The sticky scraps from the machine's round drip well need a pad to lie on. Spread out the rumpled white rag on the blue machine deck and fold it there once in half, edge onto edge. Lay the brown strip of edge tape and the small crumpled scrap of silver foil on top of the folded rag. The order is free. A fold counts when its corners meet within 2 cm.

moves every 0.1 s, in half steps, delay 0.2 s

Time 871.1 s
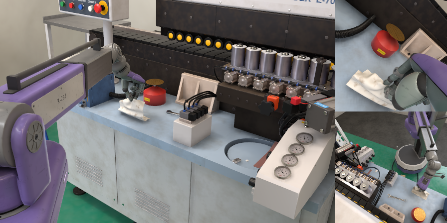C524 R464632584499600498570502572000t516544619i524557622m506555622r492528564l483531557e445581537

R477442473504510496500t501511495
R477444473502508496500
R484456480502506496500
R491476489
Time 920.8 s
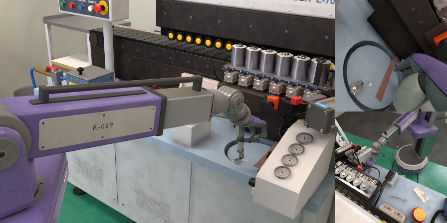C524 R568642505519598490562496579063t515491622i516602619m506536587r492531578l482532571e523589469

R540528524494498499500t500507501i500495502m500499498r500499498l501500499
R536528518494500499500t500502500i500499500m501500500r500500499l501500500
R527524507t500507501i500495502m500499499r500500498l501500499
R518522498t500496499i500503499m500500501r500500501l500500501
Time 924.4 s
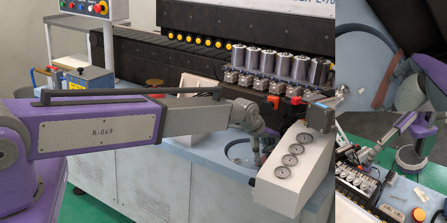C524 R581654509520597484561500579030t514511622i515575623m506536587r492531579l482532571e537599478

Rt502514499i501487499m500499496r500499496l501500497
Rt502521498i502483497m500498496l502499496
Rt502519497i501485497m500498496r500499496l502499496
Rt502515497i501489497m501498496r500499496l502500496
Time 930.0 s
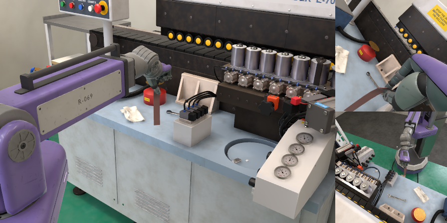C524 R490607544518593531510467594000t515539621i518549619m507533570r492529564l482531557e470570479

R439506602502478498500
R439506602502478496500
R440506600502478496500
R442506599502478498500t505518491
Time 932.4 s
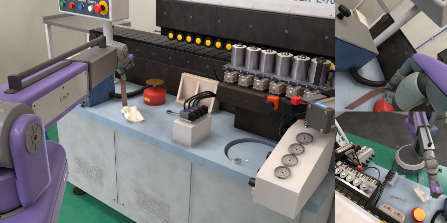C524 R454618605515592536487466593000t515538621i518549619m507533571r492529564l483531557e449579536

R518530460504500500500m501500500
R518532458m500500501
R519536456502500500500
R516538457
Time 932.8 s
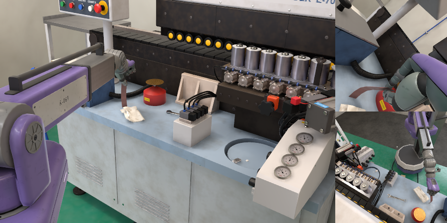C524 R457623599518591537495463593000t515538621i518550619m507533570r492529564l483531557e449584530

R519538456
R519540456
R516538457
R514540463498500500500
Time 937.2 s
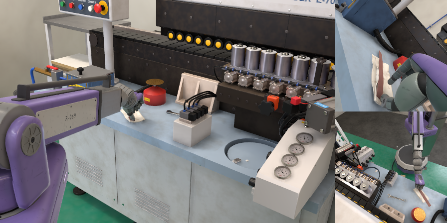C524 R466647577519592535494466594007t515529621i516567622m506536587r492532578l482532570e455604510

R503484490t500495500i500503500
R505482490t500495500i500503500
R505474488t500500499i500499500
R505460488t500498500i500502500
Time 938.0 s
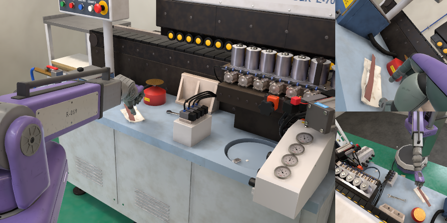C524 R467638574519592534494466594018t515522622i515573623m506536587r492532578l482532570e456596507

R520460442478506518500t500501500i500499500
R523466432474508521500t500498500i500503500
R523470432474508521500t500498500i500502500
R522474438476506520500t500494500i500506500
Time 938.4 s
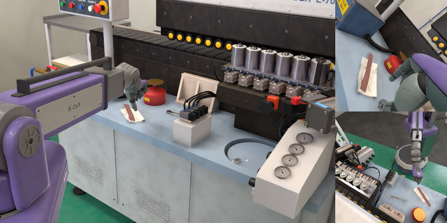C524 R470630564512596525499475597021t515519622i515575623m506536587r492532578l482532570e459586502

R515482455482504514500t500491500i500509500
R508490477t500489500i500510499
Rt500491500i500509499
hold
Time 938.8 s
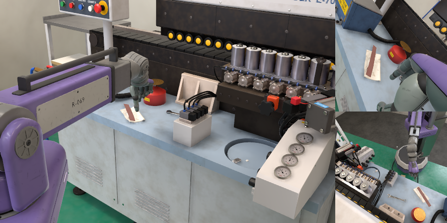C524 R473625553501599511506489599032t515513622i515583623m506536587r492532578l482532570e465577496

hold
hold
Rt500498500i500503499
Rt500493500i500507498
Rt500488500i500511497
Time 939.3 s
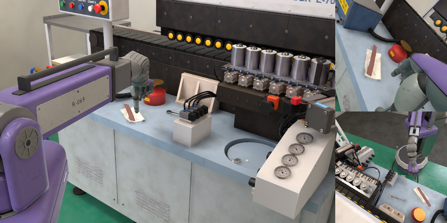C524 R473626553501599511506489599042t515506622i515590622m506536587r492532578l482532570e466577496

Rt500487500i500511497
hold
hold
hold
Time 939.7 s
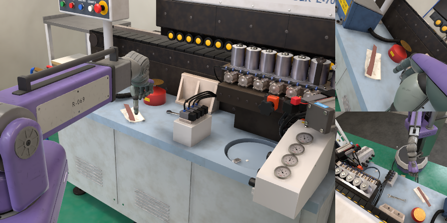C524 R473626553501599511506489599061t515493622i515601619m506536587r492532578l482532570e466577496

hold
R519496474498498500500t500501500i500499501
R542492446496496500500t500504501i500497501
R562490424496494502500t501518502i501484504m500499497r500499497l501500498
R571490417496492502500t500502500i500499501m500500501r499500500l501500500
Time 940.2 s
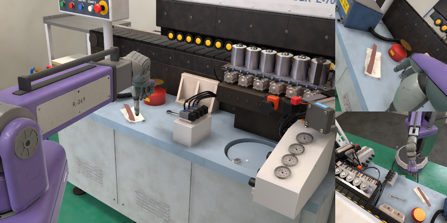C524 R476625550501600510505490599064t515491622i515603619m506536587r492532578l482532570e467577495

R581494416494490499500t500502499i500499500m500500501
R587496416494490499500t500498498i500501500r500500501
R590498421494490499500t500505499i500497501
R592498423494492499500t500507498i500494501
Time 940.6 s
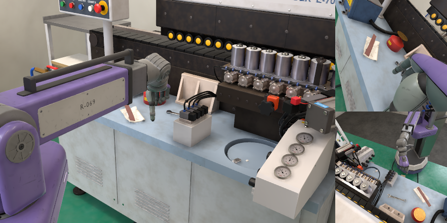C524 R490624534500600507499493600054t515497623i515597620m506536587r491531578l482532570e479575483

R594498427492492499500t500508495i500493498
R594500427492492499500t500504497i500496499
R597502432494492499500t500505493i500495494
R595508437494490499500i500495493
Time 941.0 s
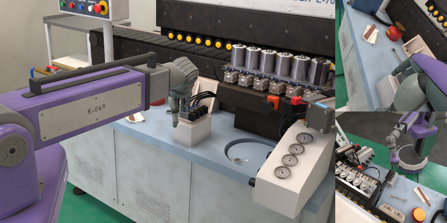C524 R508624519500600503493497600042t515506619i516590621m506536587r491531578l482532570e495574472

R589516455494488499500i499495493
R581524470494484497500t500504494i500496493
R576532482494484497500t500506493i500496493
R573536489496482498500t500506494i501496493
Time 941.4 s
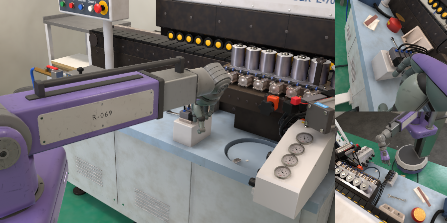C524 R526626508500600500486500599035t515510613i515584613m506536587r491531578l482532570e512575465

R573538493496482500500t501506496i501495495
R573538495496482500500t501505498i501495498
R573538495496484498500t501505498i501496499
R571536495496484498500t501504498i501495500
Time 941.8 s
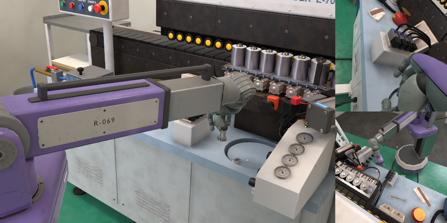C524 R541634506500600497473503596025t516517606i516578606m506536587r491531578l482532570e529580467

R565534495496484498500t501504499i501495500
R557530496496486498500t500504499i500495498m500500499r500500499
R534518497t501511497i502489496m500499496r500499496l501500497
Rt500501499i500499500m500501500r500500499l500501501
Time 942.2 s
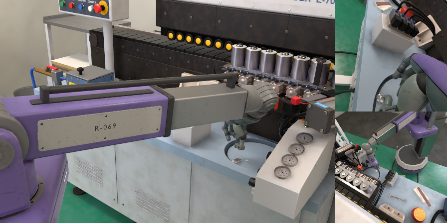C524 R555641506502600495463505593017t517522605i517573605m506536587r491531578l482532570e545586470

Rt500503499i500496499m500500499r500500499l501500500
Rt500495501i499505502m500501502r500500502l500501502
Rt500497501r500500501
hold
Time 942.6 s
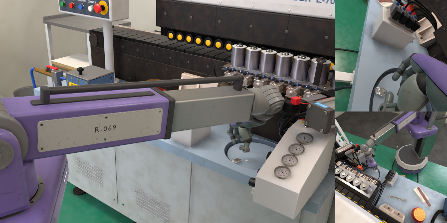C524 R558643506502600494461506592010t517527603i518568604m506536585r492531577l482532569e550588471

R500500500l500500501
R502516502500496500500
R506532505500494500500
R505542507500492500500
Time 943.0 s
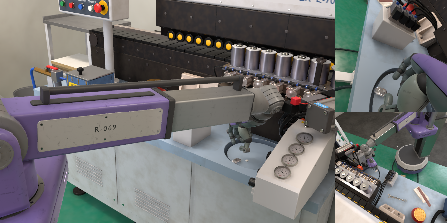C524 R558644506503600494461506592015t517524604i517571605m506536586r492531578l482532570e550588471

R505542507500492500500
R504536504
R502530500
R498526498
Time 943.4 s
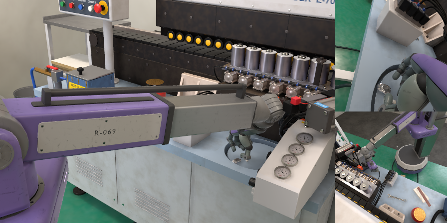C524 R559652507503600494456506590015t517524604i517571605m506536586r492531578l482532570e552595473

R498522498
R498516500
hold
hold
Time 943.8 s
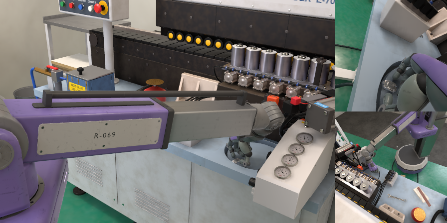C524 R559657507503600494456506590015t517524604i517571605m506536586r492531578l482532570e553600473

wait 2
R500498498
hold
Ri499500501
Rt500504500i500497500
Rt500505500i500495500
hold
Rt500503500i500495500
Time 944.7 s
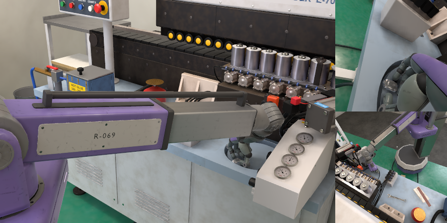C524 R559658507503600494456506590013t517526604i517570605m506536586r492531578l482532570e553601473

Ri501495500
Rt500502500
Rt500502500i501495499
Rt500503500i500495499
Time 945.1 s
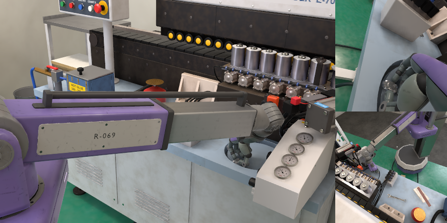C524 R559658507503600494456506590006t517530604i518565605m506536586r492531578l482532570e553601473

Rt500503500i500495499
Rt500500499i500499499r500500499
R498500498t501503498i501497498m500499497r500499496l501500497
Rt501503497m500498496l502499496
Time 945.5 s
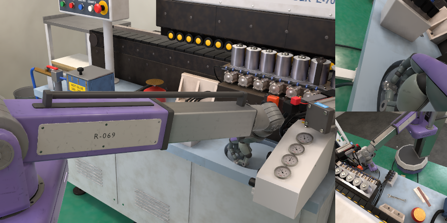C524 R559658507503600494456506590002t517531605i518560605m506536586r492531578l482532570e553601473

Rt501505498i501496498m500498496r500499496
Rt500504498m500498496r500499496l502499496
Rm500498496r500499496l501499496
Rm500499496r500499496
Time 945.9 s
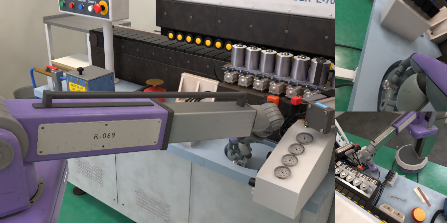C524 R559658507503600494456506590000t518532604i519560604m506535583r492530575l483531567e553601473

Rm500499496r500499496l501500497
Rm501499496r500499496l501500497
Rm501499496r500499496
R500498500
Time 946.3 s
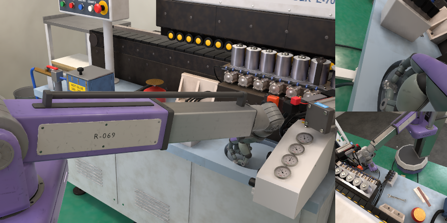C524 R559658507503600494456506590000t518533604i519561604m506533578r492529571l483530562e553601473

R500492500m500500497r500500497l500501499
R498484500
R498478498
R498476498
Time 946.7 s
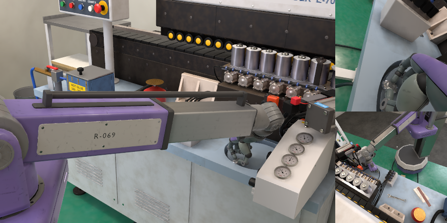C524 R559657507503600494456506590000t518533605i519561604m507532574r492529568l483531559e553601473

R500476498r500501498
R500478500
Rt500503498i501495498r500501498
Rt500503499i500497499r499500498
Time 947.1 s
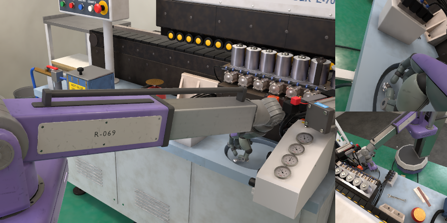C524 R559653507503600494456506590000t518535603i519558603m507533573r492529567l483531559e552597473

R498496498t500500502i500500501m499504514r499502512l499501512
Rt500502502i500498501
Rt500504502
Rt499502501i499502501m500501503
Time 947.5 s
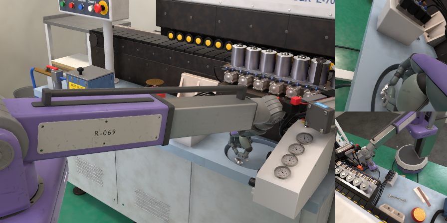C524 R559652507503600494456506590000t518537603i520555602m507534580r492530572l482531564e553596473

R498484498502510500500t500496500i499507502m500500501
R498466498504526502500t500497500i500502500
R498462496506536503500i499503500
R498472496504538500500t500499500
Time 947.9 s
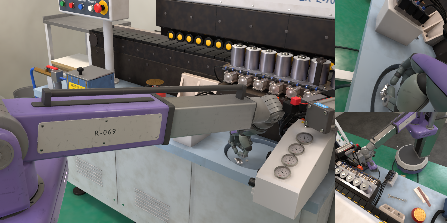C524 R559650507502600495460506591000t518537604i519558604m506536587r491532578l482532570e552595473

R498484496504538498500t500496500i499505501
R498488498502540498500t500497500i500501501
R496490498502540498500t500497500i500503501
R496490498502540500500i500501500
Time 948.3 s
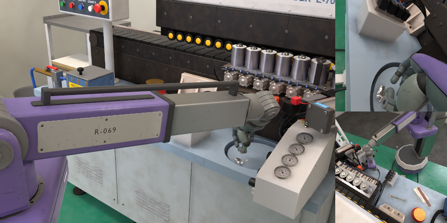C524 R559646507501600497481503598000t518536604i519560604m506536587r491532578l482532570e547591468

R498492496502542500500t500497500i499504500
R498492496502542498500i500501500
R496490496500542498500t499497500i499504501
R496490496500540498500i500501500
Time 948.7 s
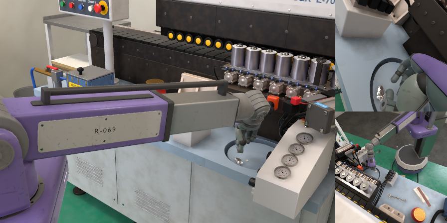C524 R559645507499600498513502599003t518532604i518563605m506536587r491532578l482532570e539590466

R496490498502542498500t500497500i499504501
R496492496502542498500i500501500
R496492496502540498500t500497500i499504500
R496490496502540498500i500501500
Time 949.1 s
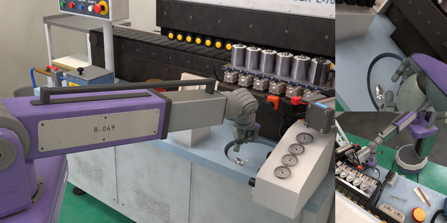C524 R558643506500600499541501591007t517529604i518566605m506536587r491532578l482532570e531589465

R496490498500540500500t499497500i499504500
R496490496500542500500t499495500i499506500
R498492498500530498500t499494501i499507500
R498496498500514498500
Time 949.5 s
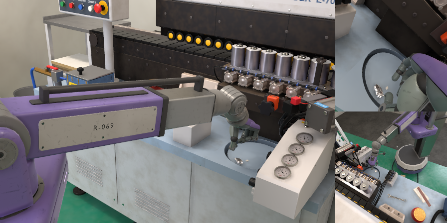C524 R558642506499600500564501576012t517526604i517569605m506536587r491532578l482532570e524588466

hold
Rt500499500
hold
Ri500501500
Rt501497504i499505506
Rt502489512i498515513
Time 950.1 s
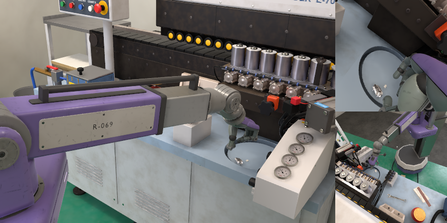C524 R558641506500600500572500570020t516521605i517575605m506536587r491532578l482532570e521588468

Rt501479516i499523513
Rt497476512i500522507
Rt498480506
hold
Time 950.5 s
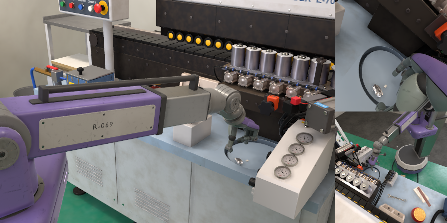C524 R558641506500600500572500570037t518510616i515589618m506536587r491532578l482532570e521588468

Rt500495500i500502499
Rt499498500
Rt499502500i500498501
Rt499505500i500495502
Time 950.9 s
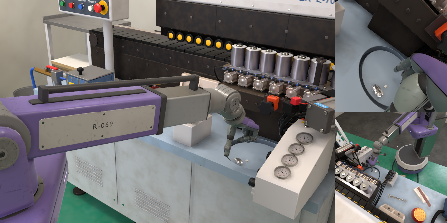C524 R558641506500600500572500570064t516491622i515603619m506536587r491532578l482532570e521588468

Rt500509500i500492503
Rt500510499i500490502
Rt500510499i500489502
Rt500510500i500490502
Rt500510500
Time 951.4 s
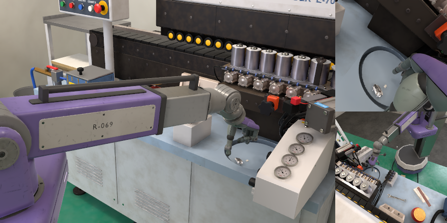C524 R558641506500600500572500570052t515499622i516595621m506536587r491532578l482532570e521588468

Rt500509500i500494501
Rt500507500i500492500
Rt500505500i499490500
Rt500505500i499489500
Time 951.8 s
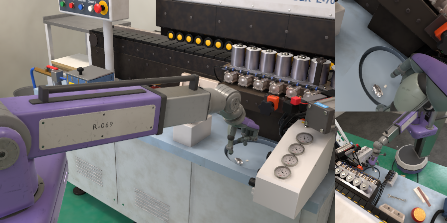C524 R558641506500600500572500570035t515511622i516585623m506536587r491532578l482532570e521588468

Rt500505500i500494500
Rt500506500i500495500
Rt500507500i500496500
Rt500507500i500496500
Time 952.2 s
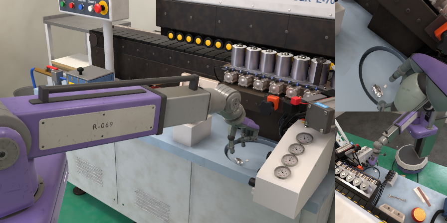C524 R558641506500600500572500570022t515517622i515573623m506536587r491532578l482532570e521588468

Rt500503499i500492499m500500499r500500499
Rt500499500i500499500m500501500
Rt500501500
Rt501508498i501494499m500500499r500499499l501500500
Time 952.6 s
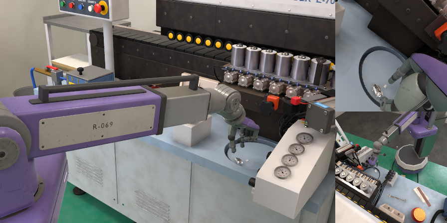C524 R558641506500600500572500570013t515525622i515568623m506536587r491532578l482532570e521588468

Rt500502500i500501500m500499500
Rr500499500l500500501
Rt499498501m500500501r499500500
Rr500501500
